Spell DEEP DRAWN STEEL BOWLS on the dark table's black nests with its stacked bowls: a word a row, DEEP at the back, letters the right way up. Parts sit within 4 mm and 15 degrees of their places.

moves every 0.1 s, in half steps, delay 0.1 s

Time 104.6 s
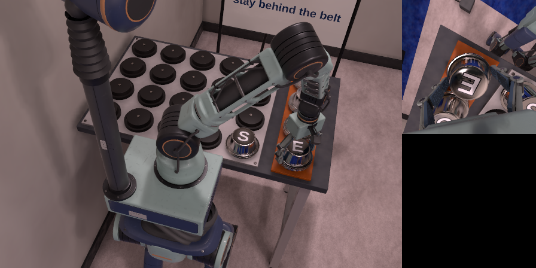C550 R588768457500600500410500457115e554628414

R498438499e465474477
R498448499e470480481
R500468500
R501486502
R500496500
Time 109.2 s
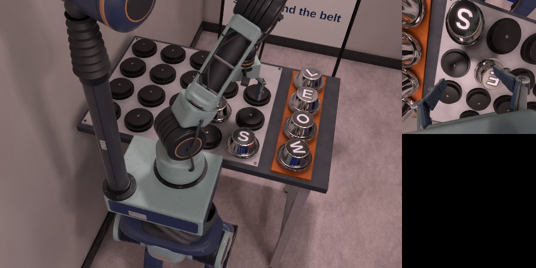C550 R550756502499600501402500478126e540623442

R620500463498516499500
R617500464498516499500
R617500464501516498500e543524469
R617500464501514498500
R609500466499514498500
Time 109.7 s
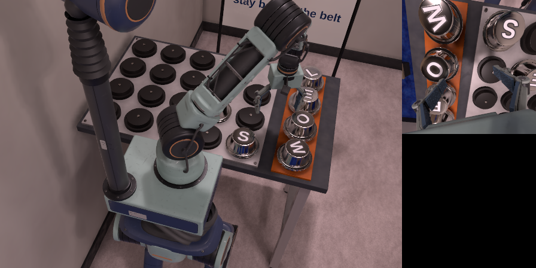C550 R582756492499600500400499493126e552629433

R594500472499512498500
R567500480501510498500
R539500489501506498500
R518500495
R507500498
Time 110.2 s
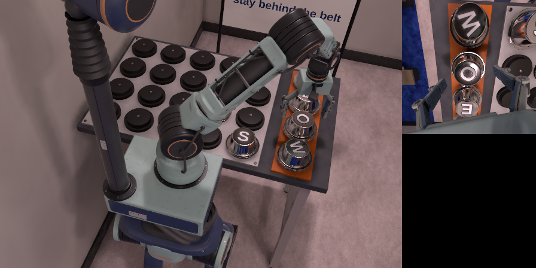C550 R598756487500600500400500500126e557633431

hold
hold
hold
R498536499
R498568499
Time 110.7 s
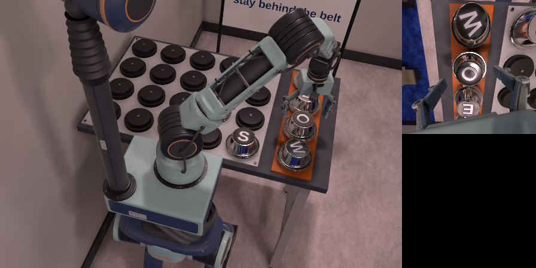C550 R598759487500600500400500500126e558634432

R498568499
R500544500
R500522500
R500510500
hold
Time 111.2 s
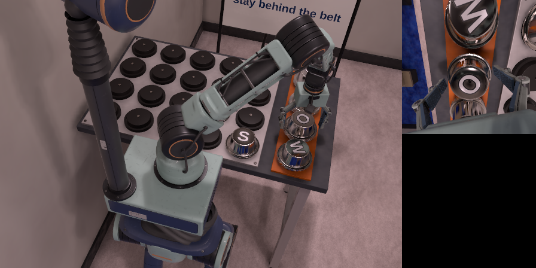C550 R598770487500600500400500500126e562639435

hold
hold
R500500500500500500483
hold
hold
hold
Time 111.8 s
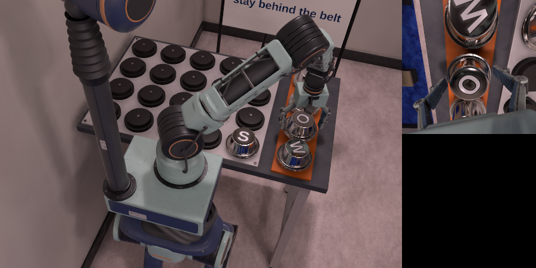C550 R598770487500600500400500500116e562639435

hold
hold
R500498500500500500492
R500490500
R500478500e495492488
R500458500
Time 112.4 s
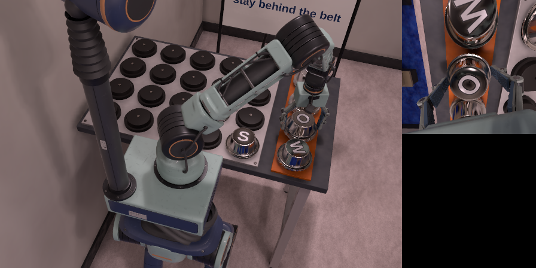C550 R598769487500600500400500500115e562638434

R501446498
R500448500
R500460500
R500478500
R500494500
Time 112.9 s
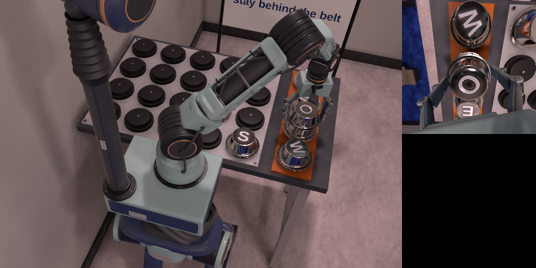C550 R598757487500600500400500500115e557633431

hold
hold
R485500502500504500500
R463500504500508500500
R429500506500514500500
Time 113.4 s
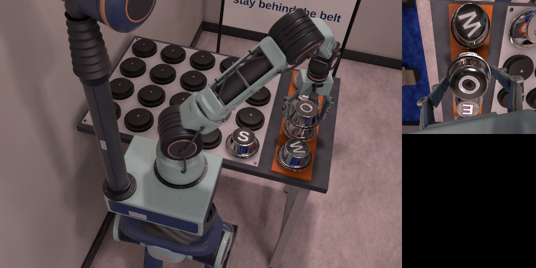C550 R596757487500600500400500502115e555631432

R402498506500518500500
R378498509500522500500
R367498510499524502500e440462519
R363500511499524502500e438466519
R361500510499524502500e437468523
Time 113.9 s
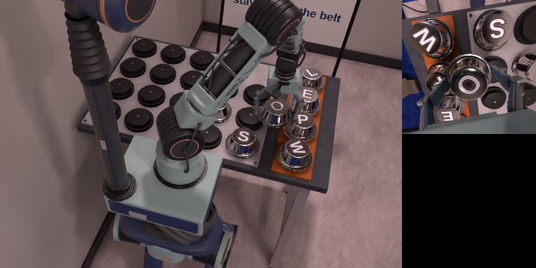C550 R566756490501600500402501521115e539620436

R363500511499526502500e437472523
R365500511499526502500
R365500511501524502500
R363500511501524502500
R361500510499524502500
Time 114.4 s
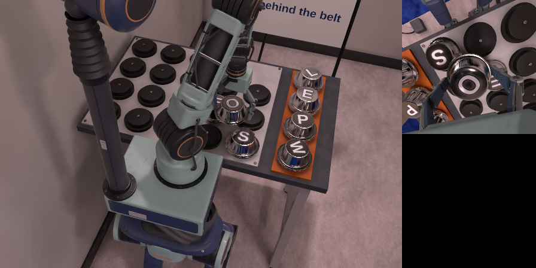C550 R530756492501600500410501544115e520614443

R361500512499526504500
R362500513501526502500
R362502513501524502500
R361500512501524502500
R362500513499526504500e460510534
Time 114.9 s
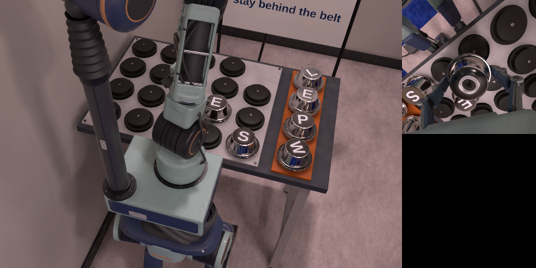C550 R493757495501600500423501564115e505613449

R361500512499526504500e459514540
R367506512501524502500e451516544
R384526511501522502500
R416548508501518502500
R455558505499512502500
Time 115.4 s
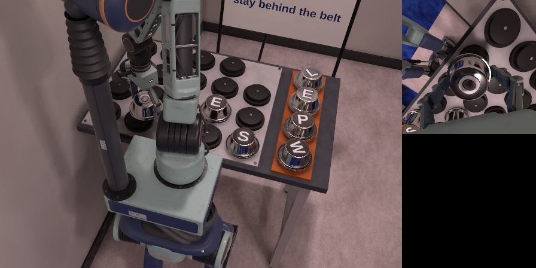C550 R459760497501600500439501580115e491619463

R484552504
R499542502501500502500
R502534501
R502522501
R499512502
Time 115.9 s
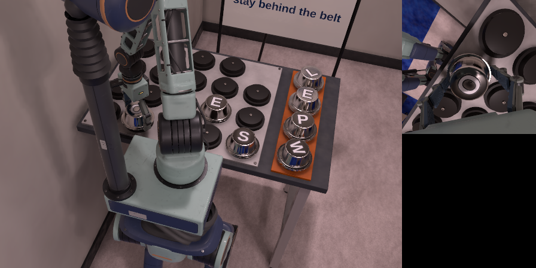C550 R455772497500600500442500581115e486625471

hold
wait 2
R502502501
R504502501
hold
hold
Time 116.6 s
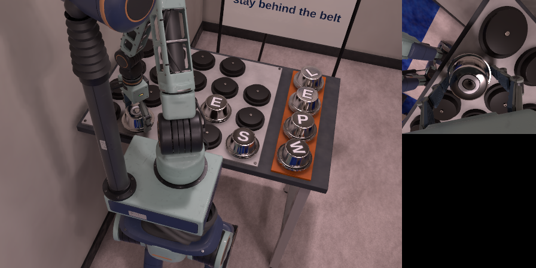C550 R456773498500600500442500581115e486625472

R502500501
hold
R500500500500500500510
hold
hold
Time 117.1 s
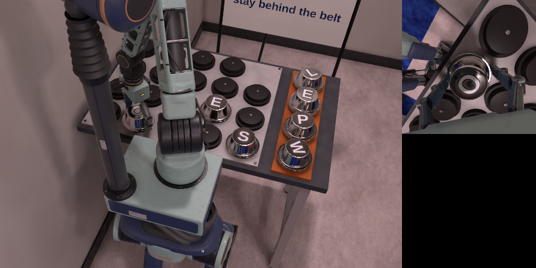C550 R456773498500600500442500581126e486625472

hold
R500498500
R500490500
R500480500
R502462501
R509448498500498500500
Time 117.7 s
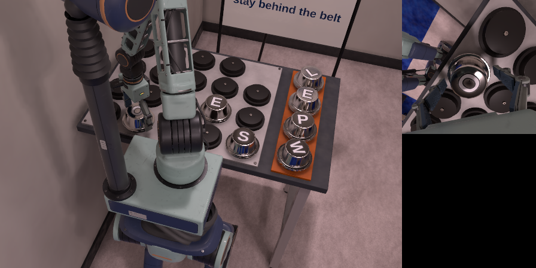C550 R456770498500600500442500582126e488622468

R542444494500496500500
R580452491500494500500
R610470487500494500500
R622488483498494499500
R627498480498492499500e553488462
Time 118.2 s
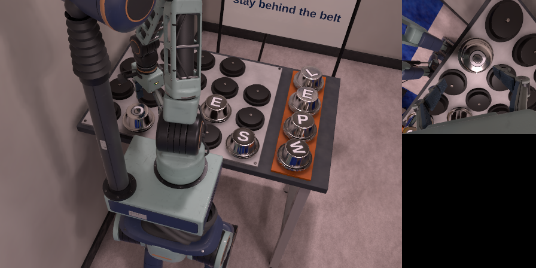C550 R475758496499600501438499579126e501614453

R628500476499492498500e551492463
R629500474499494498500
R628500472499494498500
R626500469501492498500
R626500465501492498500
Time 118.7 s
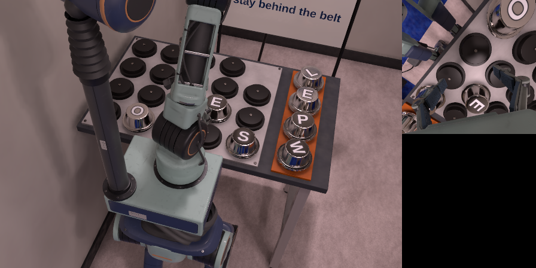C550 R509758489499600500433499574126e514612443

R626500463499492498500
R625500460499494498500
R626498457499494498500
R624498456499492498500e548510466
R621500453499492498500e550512467
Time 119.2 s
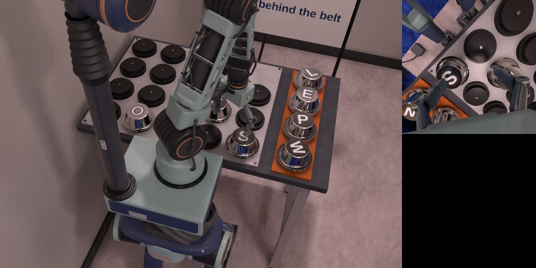C550 R543758478499600501428499569126e526614434

R624500448499494498500e550514467
R621500447499494498500e547516468
R619500446499494498500e548520466
R610500448499494498500
R596500452499494498500
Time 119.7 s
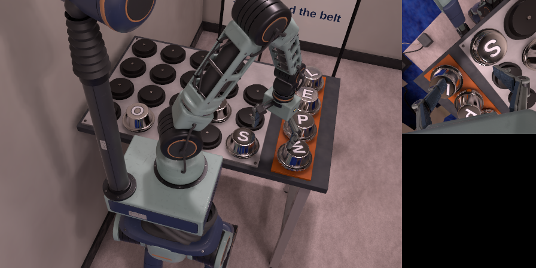C550 R575758464499600500423499564126e540619424

R567500464499496498500
R542500477499498498500
R520500489
R507500498
hold
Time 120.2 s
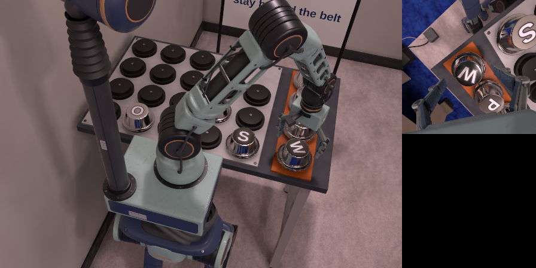C550 R588758457499600500421500562126e544621421

hold
hold
R500534500
R501566498
R502566499
R500546500
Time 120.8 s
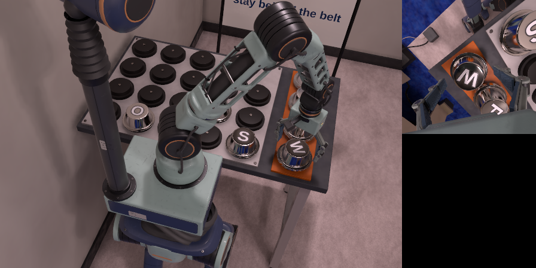C550 R589767457499600500422500562126e551626424

R500522500
R500508500
hold
hold
R500500500500500500483
hold
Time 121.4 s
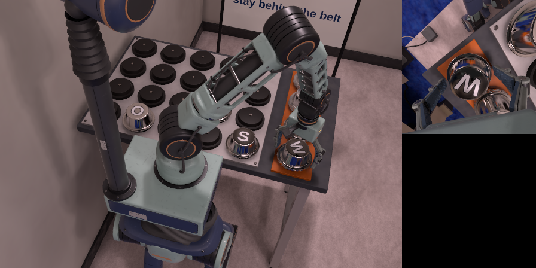C550 R589772457500600500422500562126e553628426

hold
hold
hold
hold
R500494500500500500492
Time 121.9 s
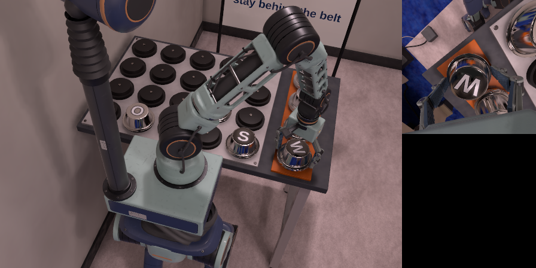C550 R589772457500600500422500562116e553628426

R500484500
R500464500
R500444500
R498440499
R500446500e469478478
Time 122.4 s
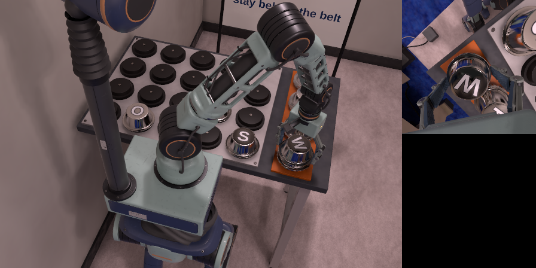C550 R589763457500600500422500562115e546622423

R500466500e482486484
R502486501
hold
hold
hold
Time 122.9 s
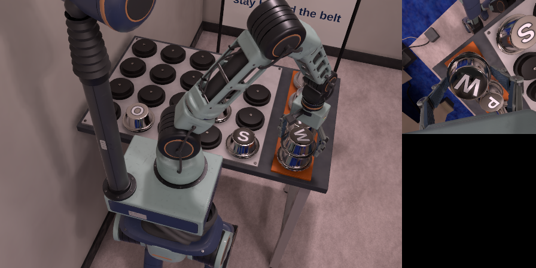C550 R589757457500600500422500562115e543621421

R490500512502494501500
R479500529502488501500
R462500557501480498500
R447500584498472499500
R434498601498466499500
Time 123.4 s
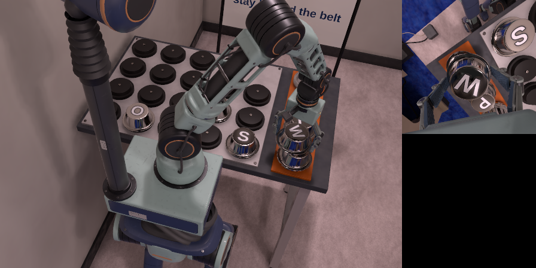C550 R583757466500600500415500553115e542620426

R427498612500462500500
R424500613502460501500
R425500615502460501500
R425500615502460501500e508520555
R426500613502460501500
